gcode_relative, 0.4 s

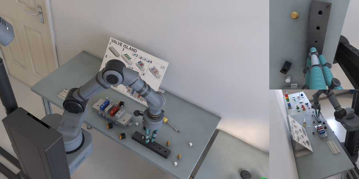R 362 -279 910, 0 0 -100, -64 -77 0, 20. Base. Camera -434 -607 2087, 63 35 -69, 55 -83 7

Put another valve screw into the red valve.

G91 G1 X0.2 Y-0.4 Z-2.6 A0.0 B0.0 C0.0 S6.5
